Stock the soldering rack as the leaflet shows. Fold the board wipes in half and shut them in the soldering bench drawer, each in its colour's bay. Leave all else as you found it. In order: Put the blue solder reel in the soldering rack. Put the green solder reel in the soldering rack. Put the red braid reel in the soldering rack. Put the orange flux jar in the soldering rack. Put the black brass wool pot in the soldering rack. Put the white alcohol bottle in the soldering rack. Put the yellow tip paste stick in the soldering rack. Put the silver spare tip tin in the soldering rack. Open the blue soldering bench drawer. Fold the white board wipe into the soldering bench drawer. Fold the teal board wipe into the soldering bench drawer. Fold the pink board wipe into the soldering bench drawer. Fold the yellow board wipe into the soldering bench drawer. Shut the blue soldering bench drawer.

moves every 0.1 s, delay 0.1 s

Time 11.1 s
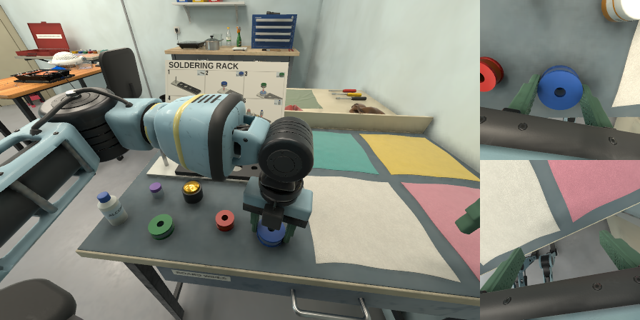C537 R602562285500600500594500465110e632540221 L517586303500600500594500465057e441530318 E520538

L494465504e493478496
L490461507
L481466515500499500500
L472474524499497500500
L467486529499497500500
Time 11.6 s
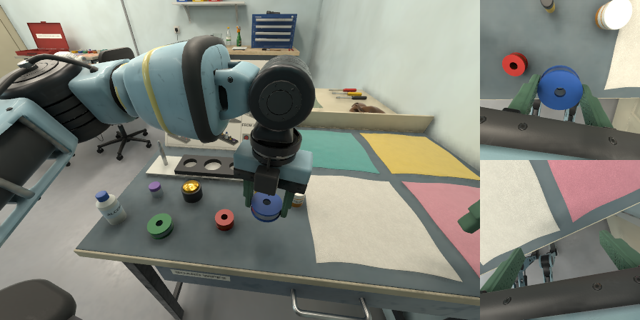C537 R602561284500600500594500465110e631540222 L510567308501600500594499466057e432521316 E520538

L465494531500497500500
L464498532501497501500e467502496
L464498532500497501500e470502495
L465497532500497500500e471503494
L465498532500497500500
